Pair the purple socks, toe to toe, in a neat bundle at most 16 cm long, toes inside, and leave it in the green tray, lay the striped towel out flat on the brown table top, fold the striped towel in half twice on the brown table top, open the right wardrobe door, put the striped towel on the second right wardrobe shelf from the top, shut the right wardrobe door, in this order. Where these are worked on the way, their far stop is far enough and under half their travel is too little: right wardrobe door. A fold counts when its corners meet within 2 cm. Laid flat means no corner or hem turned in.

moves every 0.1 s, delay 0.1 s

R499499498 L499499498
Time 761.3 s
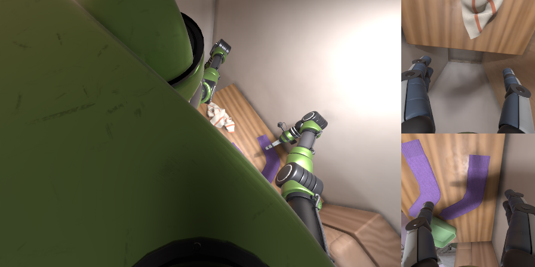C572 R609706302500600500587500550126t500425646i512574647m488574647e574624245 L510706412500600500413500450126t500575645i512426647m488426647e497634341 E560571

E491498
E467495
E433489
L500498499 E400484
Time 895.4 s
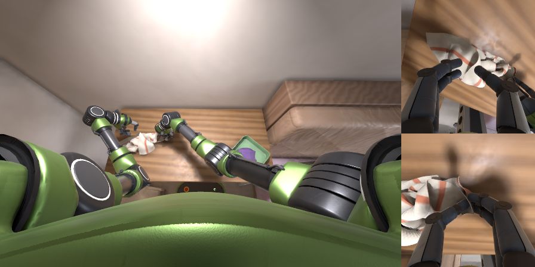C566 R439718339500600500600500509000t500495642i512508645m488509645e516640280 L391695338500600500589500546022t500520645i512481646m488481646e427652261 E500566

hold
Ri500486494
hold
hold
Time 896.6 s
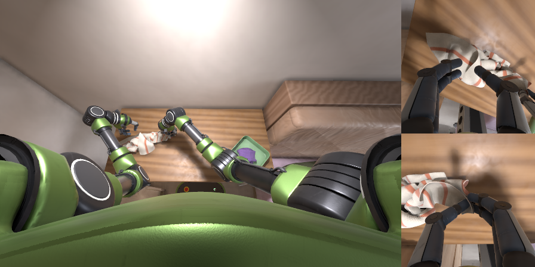C566 R448708338499600500600501506000t500495642i512507645m488508645e522645275 L391695338500600500589500546022t500520645i512481646m488481646e427652261 E500566

R530478497500503499500
R530480497500503500500
R531483498500504500500
R532484498500504500500
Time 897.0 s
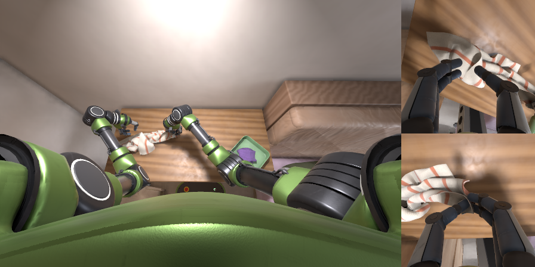C566 R457701338500600500600500502000t500495642i512507645m488508645e528648271 L391695338500600500589500546022t500520645i512481646m488481646e427652262 E500566

R532485499500505500500
R533486498500506499500
R532487498500507499500
R532488497500507499500
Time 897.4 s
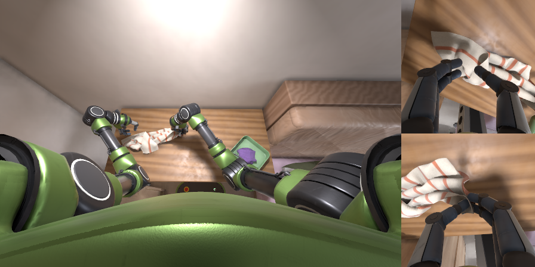C566 R466696338500600500600500497000t500495642i512507645m488508645e534650267 L390695338500600500589500546022t500520645i512481646m488481646e427652262 E500566

R532488497500507500500
R534488496500506500500
R535489495500506500500
R535489495500506500500
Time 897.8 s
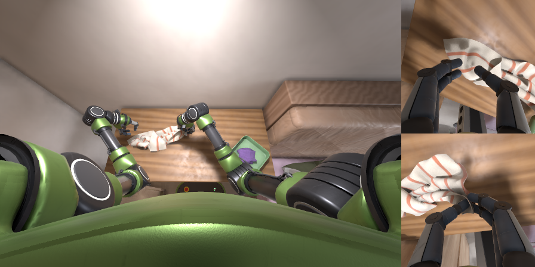C566 R476693337500600500599500490000t500495642i512507645m488508645e539652263 L390695338500600500589500546022t500520645i512481646m488481646e427652262 E500566

R534490495500507500500
R534489497500507500500
R535490497500507499500
R535490497500507499500
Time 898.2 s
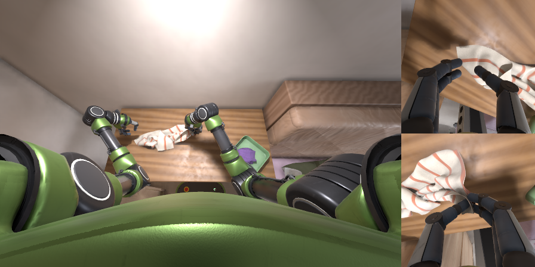C566 R487690336499600500598501482000t500495642i512507645m488508645e543653258 L390695338500600500589500546022t500520645i512481646m488481646e427652262 E500566

R536492497500507499500
R537493497500506500500
R537494496500506500500
R537495496500506500500
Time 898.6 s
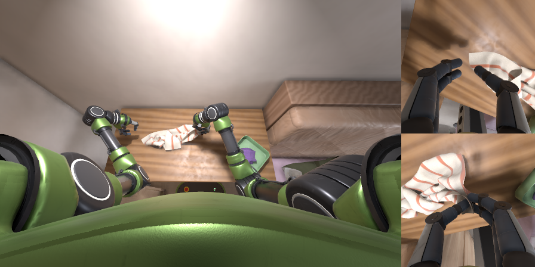C566 R498687335500600500597500475000t500495642i512507645m488508645e546654254 L390695338500600500589500546022t500520645i512481646m488481646e427652262 E500566

R537496496500506500500
R535497498500506500500
R529497498500505500500
R523498498500504499500
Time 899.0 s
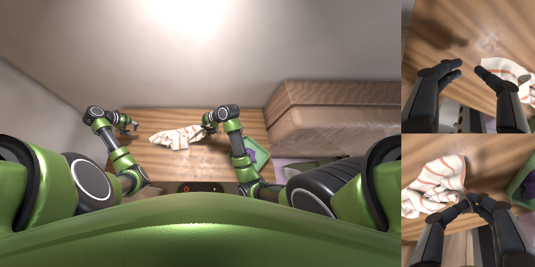C566 R509686335499600500595501469000t500495642i512507645m488508645e549655250 L390695338500600500589500546022t500520645i512481646m488481646e427652262 E500566

R514498499
hold
R503499499
hold
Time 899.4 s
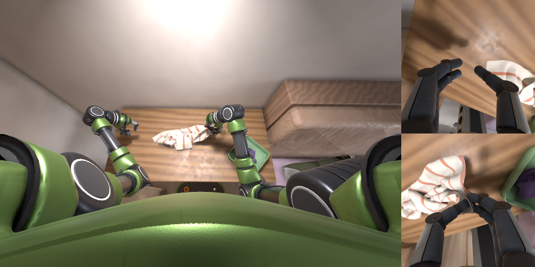C566 R513686335500600500594500467000t500495642i512507645m488508645e550655248 L390695338500600500589500546022t500520645i512481646m488481646e427652262 E500566

hold
L506500499500502500500t500501500i500499500
L512501499500504500500t500502500i500498500m500498500
L520504500500506500500
L527507501500508500500t500503500i500497500m500497500
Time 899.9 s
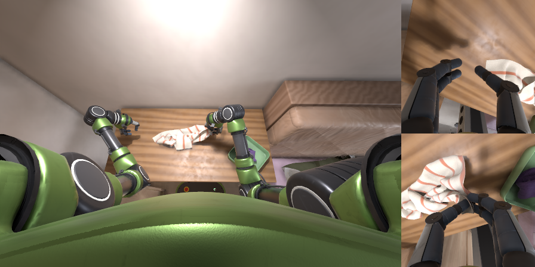C566 R513686334500600500594500467000t500495642i512507645m488508645e550655248 L392696338500600500590500544024t500521645i512480646m488480646e427652262 E500566

L532510501500511500500
L535511502500512500500t500503500i500496500m500497500
L534511501500513500500m500497500
L533512501500514500500t500504500i500496500m500496500
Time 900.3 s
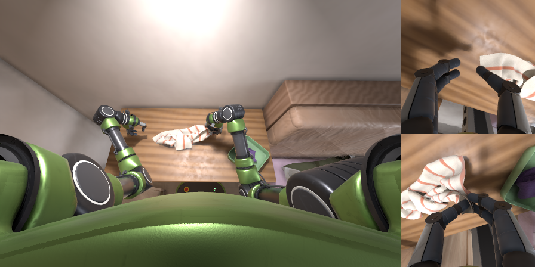C566 R513686334500600500594500467000t500495642i512507645m488508645e550655248 L402699339500600500594500534030t500524645i512477647m488477646e430653260 E500566

L530513501500514500500t500503500
L528514501500514500500t500503500m500497500
L525516501500514500500
L523518501500514500500i500499500m500499500
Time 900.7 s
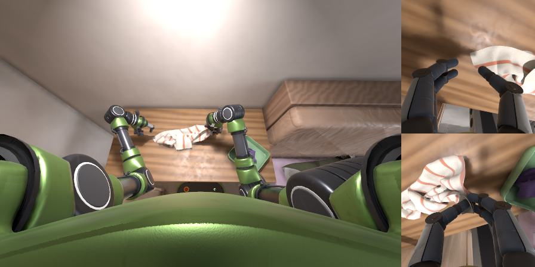C566 R513686334500600500594500467000t500495642i512507645m488508645e549655248 L411703340499600500598501520037t500528646i512474647m488473647e432653259 E500566

L520519501500514500500
L518520500501514499500
L515520500501513499500
L513520500500512500500
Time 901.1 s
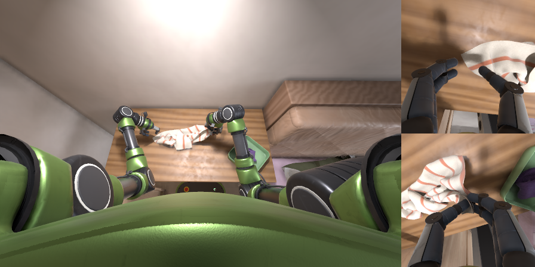C566 R513686334500600500594500467000t500495642i512507645m488508645e549655248 L417709340500600500600500504038t500528646i512473647m488473647e433653260 E500566

L510516499500509500500
L507512499500507500500
L504507498
L502503498500503500500
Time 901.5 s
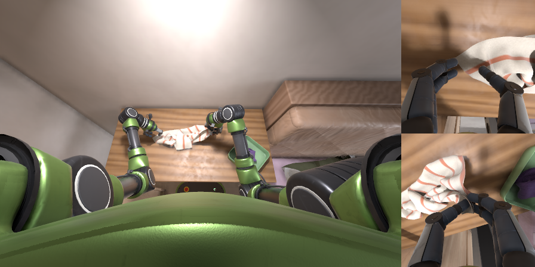C566 R513686334500600500594500467000t500495642i512507645m488508645e549655248 L420714340500600500600500495038t500528646i512473647m488473647e434653260 E500566

L501501499
hold
hold
hold
hold
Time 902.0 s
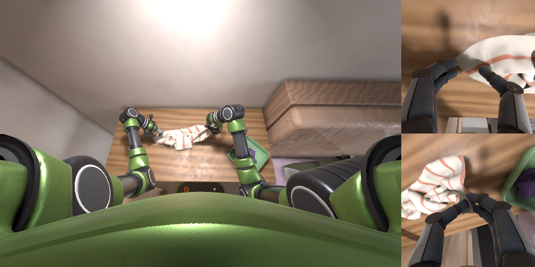C566 R513686334500600500594500467000t500495642i512507645m488508645e549655248 L420715340500600500600500493038t500528646i512473647m488473647e434653261 E500566

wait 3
L500502499
L500506499t500499500i500501500m500501500
L500510498
L501513498
L501516498
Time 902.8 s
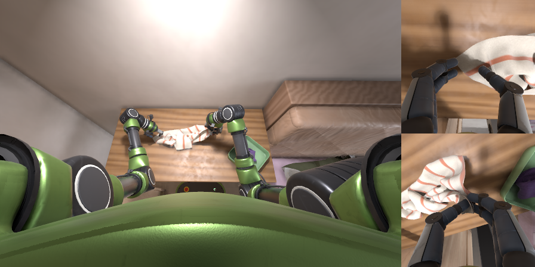C566 R513686334500600500594500467000t500495642i512507645m488508645e549655248 L420717340500600500600500493037t500528646i512474647m488473647e433653261 E500566

L502516498501501500500
L502514498
L502511498
L501507499
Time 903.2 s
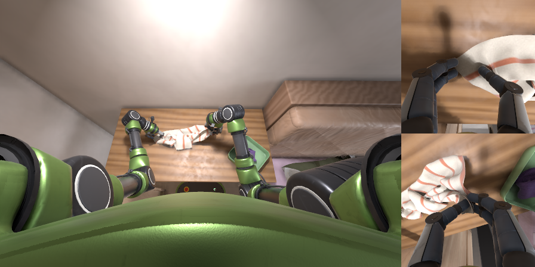C566 R513686334500600500594500467000t500495642i512507645m488508645e549655248 L421722340500600500600500492036t500527646i512474647m488474647e433653261 E500566

hold
hold
hold
L501500499
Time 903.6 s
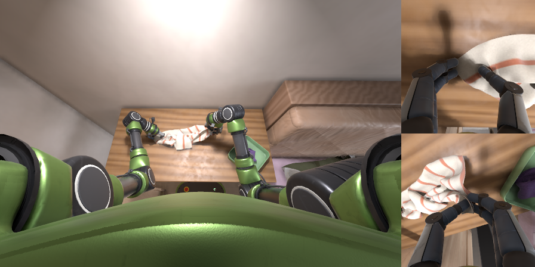C566 R513686334500600500594500467000t500495642i512507645m488508645e549655248 L421724340500600500600500492036t500527646i512474647m488474647e433653261 E500566

L501501499
L501502499
L500502499
L500503499
L500503499
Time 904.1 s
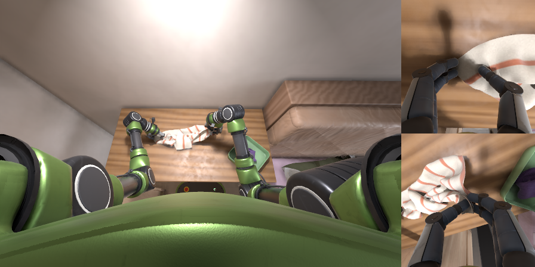C566 R513686334500600500594500467000t500495642i512507645m488508645e549655248 L421724340500600500600500492036t500527646i512474647m488474647e433653261 E500566

L500503499
L501503499
L501503499
hold
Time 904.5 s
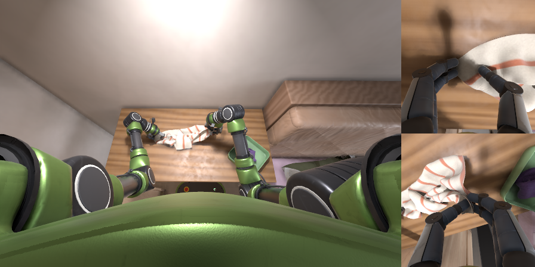C566 R513686335500600500594500467000t500495642i512507645m488508645e549655248 L421725340500600500600500492036t500527646i512474647m488474646e433653262 E500566

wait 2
Lt500497500i500502500m500502500
L501502499t500491497i500507498m500507498
Lt500485495i500512497m500512497
Lt500485495i500512497m500512497
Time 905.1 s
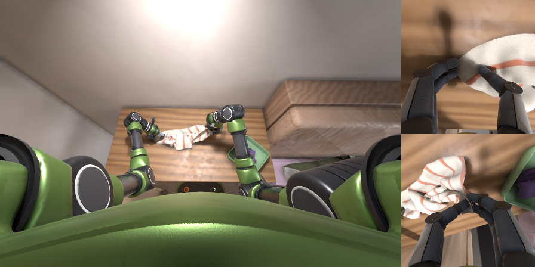C566 R513686335500600500594500467000t500495642i512507645m488508645e549655248 L421725340500600500600500492032t500525645i512476646m488475646e433653262 E500566

Lt500487496i500511498m500511498
L501500499t500494499i500506499m500506499
L501501499t500499502i500502501m500502501
Lt500503503i500499502m500499502
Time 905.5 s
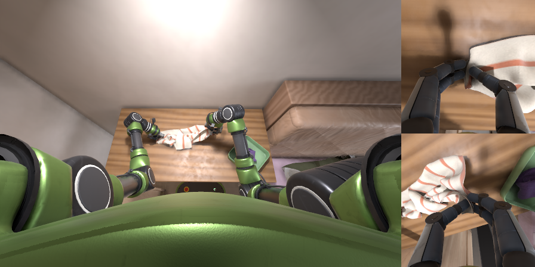C566 R513686334500600500594500467000t500495642i512507645m488508645e550655248 L421726340500600500600500492003t500509640i512488643m488488643e433653261 E500566

L501502499t500504503i500498502m500498502
hold
Lt500503502m500497502
Li500497502
Lt500503502m500496502
L501502499t500506502i500495502m500495502
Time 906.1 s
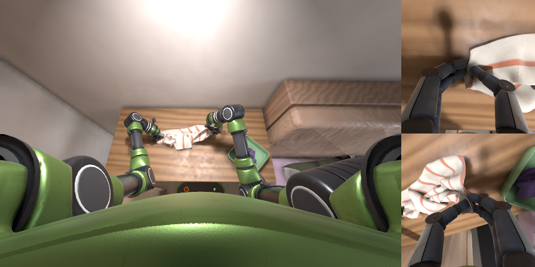C566 R513686335500600500594500467000t500495642i512507645m488508645e549655248 L421726340500600500600500492006t500512644i512488645m488488644e433653262 E500566

Lt500508502i500492502m500493502
Lt500509502i500492502m500492502
Lt500509502i500491502m500492502
Lt500508501i500492502m500492502
L500502498t500508501i500492502m500493502
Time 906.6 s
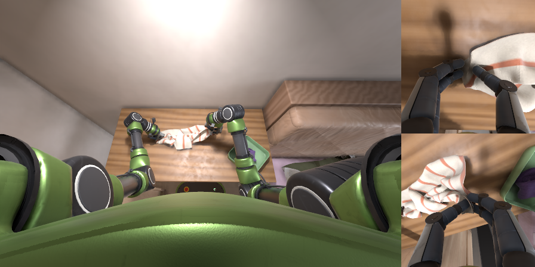C566 R513686335500600500594500467000t500495642i512507645m488508645e549655248 L421725340500600501600500492016t500517645i512484645m488484645e433653262 E500566

Lt500507501i500493502m500493502
Lt500499500i500499501m500499501
L501502498t500489497i500506499m500506499
Lt500480493i500513496m500513496
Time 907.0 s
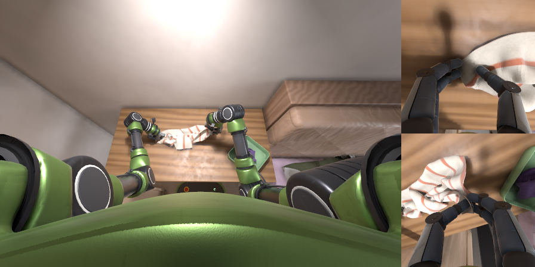C566 R513686335500600500594500467000t500495642i512507645m488508645e549655248 L421725340500600501600500492025t500523645i512481646m488481646e433653262 E500566

Lt500477490i500517494m500516494
L501501499t500483492i500514495m500514495
L501500499t500492497i500508498m500508498
L501501499t500495499i500505499m500505499
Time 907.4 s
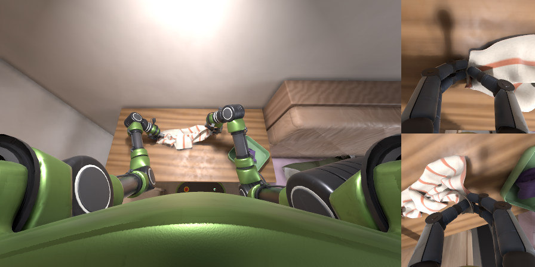C566 R513686334500600500594500467000t500495642i512507645m488508645e549655248 L421726340500600500600500492000t500507640i512491643m488491643e434653261 E500566

Lt500497500i500503500m500503500
L501502499t500499501i500502500m500501500
Lt500502502i500500501m500499501
Lt500503502i500499501
Lt500503502m500498502
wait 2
Lt500498499i500501500m500501500
L502502499t500493497i500505499m500505499
Lt500486493i500510496m500510496
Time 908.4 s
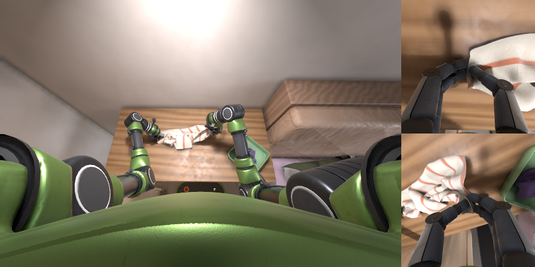C566 R513686335500600500594500467000t500495642i512507645m488508645e549655248 L421726340500600500600501492001t500509643i512491644m488491644e433653262 E500566

Lt500483491i500513495m500512495
Lm500513495
Li500513495
hold
L501502499
Lt500483491i500513494
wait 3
L501498499
L501497498500499500500
L501492498500497499500
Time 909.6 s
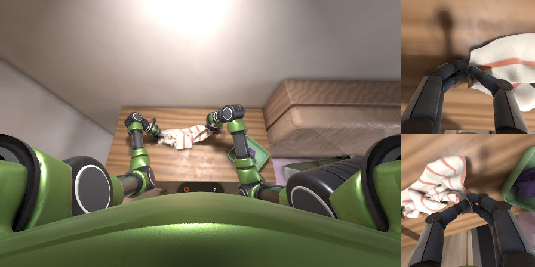C566 R513686335500600500594500467000t500495642i512507645m488508645e549655248 L422726340500600500600500492000t500508642i512492644m488493644e434653262 E500566

L500488498500496499500
L500483499500495500500
L500481500500494500500m500513494
L500480501499494500500
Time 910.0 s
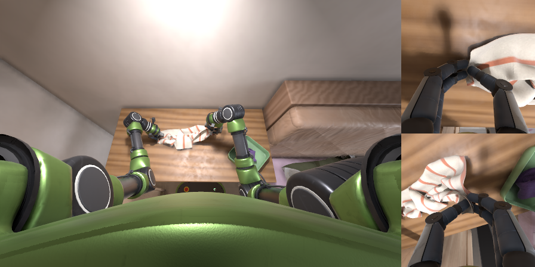C566 R513686334500600500594500467000t500495642i512507645m488508645e549655248 L422723339500600500600500495000t500507642i512492644m488493644e434653260 E500566

L500482501499495500500i500514494
L500485500500496500500
L500488499500497500500
hold
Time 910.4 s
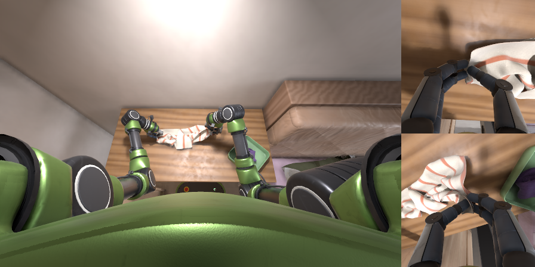C566 R513686334500600500594500467000t500495642i512507645m488508645e549655248 L422717340500600500600500501000t500507642i512492644m488493644e434653259 E500566

hold
hold
hold
hold
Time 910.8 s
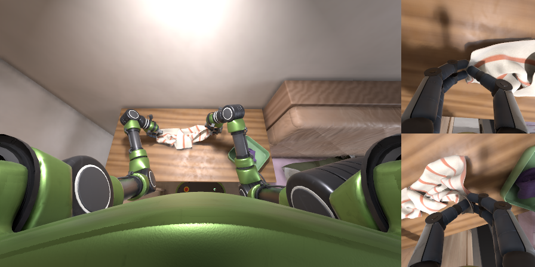C566 R513686334500600500594500467000t500495642i512507645m488508645e549655248 L422716340500600500600500503000t500506642i512493644m488493644e434653259 E500566

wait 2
R501499500 L500496500500498500500
R502498502500501500500 L500492501500497500500
R502497504 L501485502500495500500
R502497506500502500500 L501480503500494500500
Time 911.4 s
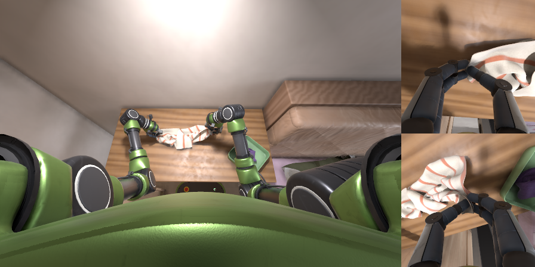C566 R513686335500600500594500467000t500495642i512507645m488508645e549655248 L422715340500600499600500504000t500506642i512493644m488493644e434653259 E500566

R502497507 L502475503500492500500
R502497508500502501500 L502473504500491500500
R502497509500503501500 L502471504500490500500
R502497509 L502470505500490500500
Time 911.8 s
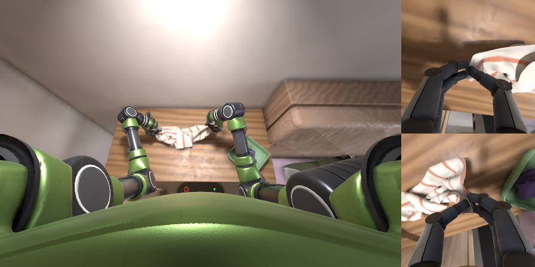C566 R514685337500600500594500465000t500495642i512507645m488508645e549655250 L422708341500600499599500512000t500506642i512493644m488493644e435654258 E500566

R502497509500503500500 L502470505500490500500
R502497509 L503471506501490500500
R502497510501502500500 L503471506501490500500
R502497510501502500500 L503471505500490500500
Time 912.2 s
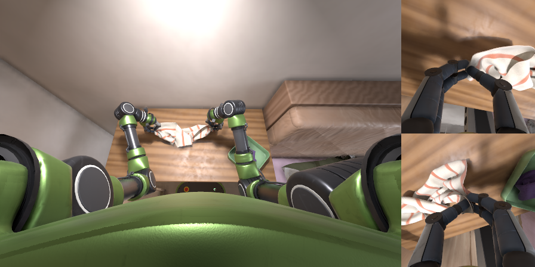C566 R514684340500600500593500462000t500495642i512507645m488508645e548654253 L422699343500600499597500522000t500506642i512493644m488493644e435654258 E500566

R502497510501503500500 L502470505500490500500
R502497509500503500500 L502470504500490500500
R502497509 L501472504500490500500
R502497507500502500500 L501475503500491500500
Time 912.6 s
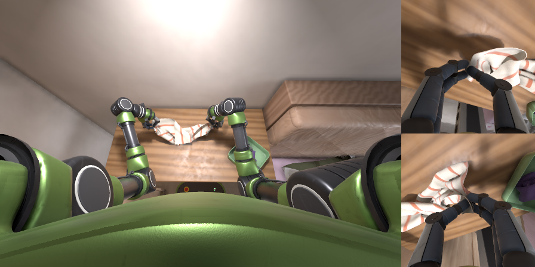C566 R515683343500600501592500460000t500495642i512507645m488508645e548654255 L423690345500600500594500533000t500506642i512493644m488493644e434653259 E500566

R502498506500502500500 L501479503500493500500
R502498505 L501483502500494500500
L501489500
hold
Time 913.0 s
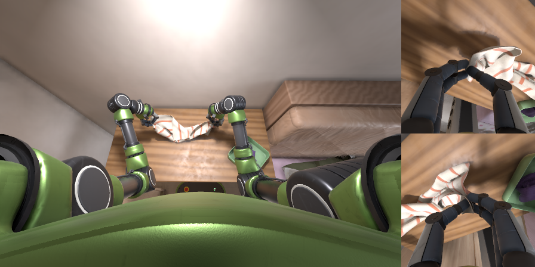C566 R515683346500600500591500458000t500495642i512507645m488508645e548654257 L423683346500600500591500541000t500506642i512493644m488493644e434653261 E500566

L501497499
hold
hold
hold
L500499499
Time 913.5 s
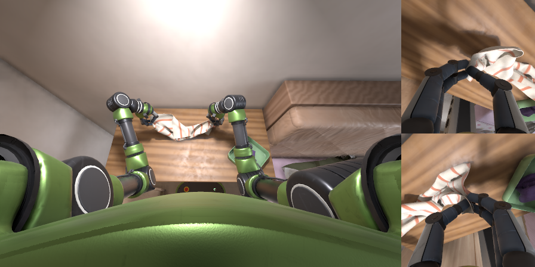C566 R515683346500600500591500458000t500495642i512507645m488508645e548654258 L423682346500600500591500542000t500506642i512493644m488493644e434653261 E500566

R501495499e500496501 L500495499e500496500
R501488499e500489501 L500488499e500489500
R501479499e500480501 L500479499e500480501
R500471499e500474502 L501471499e500474501
R500466499e500471503 L501465499e499471502
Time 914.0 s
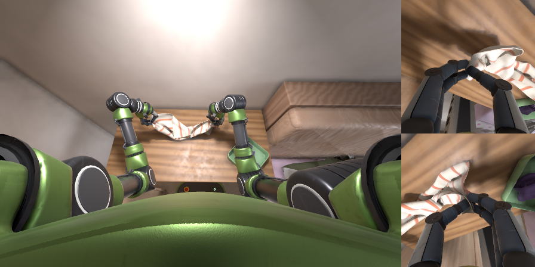C566 R515682346500600500591500458000t500495642i512507645m488508645e548655258 L423681346500600500591500542000t500506642i512493644m488493644e434654261 E500566

R500466499e500471502 L501466499e499471502
R501468499e500471502 L500468499e500471501
R501469499e500471501 L500469499e500471501
R501470499e500471501 L500470499e500471500
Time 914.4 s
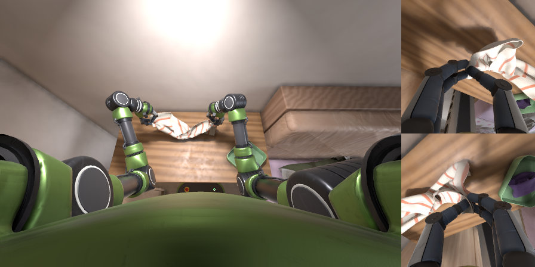C566 R515681346500600500591500458000t500495642i512507645m488508645e548655258 L423680346500600500591500542000t500506642i512493644m488493644e434654261 E500566

R500472499e500471500 L500471499e500471500
R500471498e500471501 L501470498e500471500
R500471498e500471501 L501471498e500471500
R501471499e500471501 L501471499e500471500
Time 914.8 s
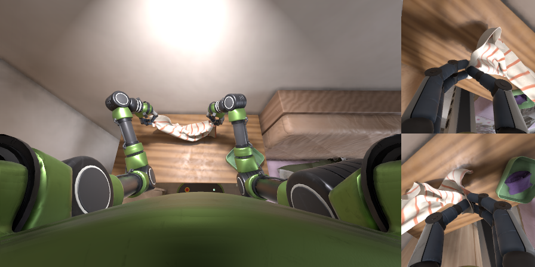C566 R515681346500600500591500458000t500495642i512507645m488508645e548655258 L423680346500600500591500542000t500506642i512493644m488493644e434654261 E500566

R501474499e500471500 L500474499e500471500
R501481499e500475499 L500481499e500475499
hold
hold
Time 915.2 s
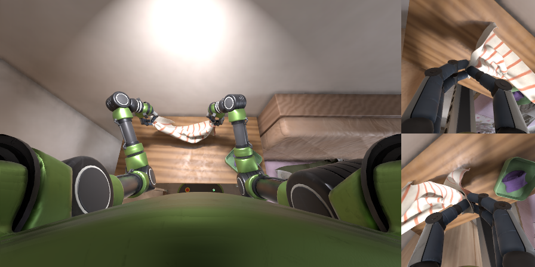C566 R515682346500600500591500458000t500495642i512507645m488508645e548654258 L423681346500600500591500542000t500506642i512493644m488493644e434654261 E500566

hold
hold
hold
hold
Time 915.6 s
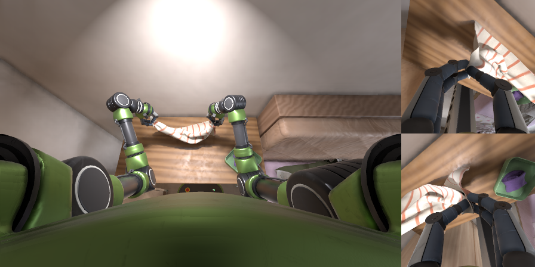C566 R515683346500600500591500458000t500495642i512507645m488508645e548654258 L423682346500600499591500542000t500506642i512493644m488493644e434653261 E500566

hold
hold
hold
hold
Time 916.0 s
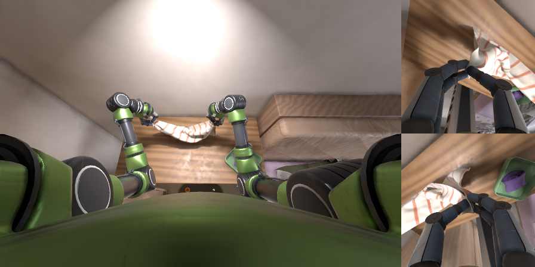C566 R515683346500600500591500458000t500495642i512507645m488508645e548654258 L423682346500600500591500542000t500506642i512493644m488493644e434653261 E500566

hold
hold
hold
hold
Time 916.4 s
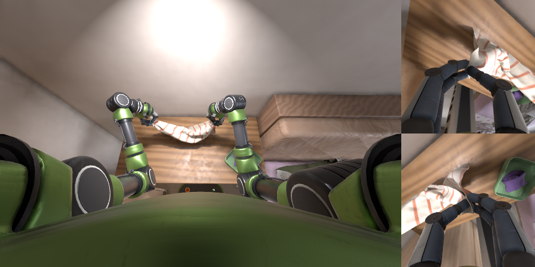C566 R515683346500600500591500458000t500495642i512507645m488508645e548654258 L423682346500600500591500542000t500506642i512493644m488493644e434653261 E500566

hold
hold
hold
hold
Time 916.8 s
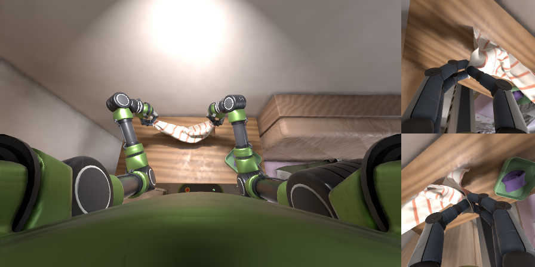C566 R515683346500600500591500458000t500495642i512507645m488508645e548654258 L423682346500600500591500542000t500506642i512493644m488493644e434653261 E500566

hold
hold
hold
hold
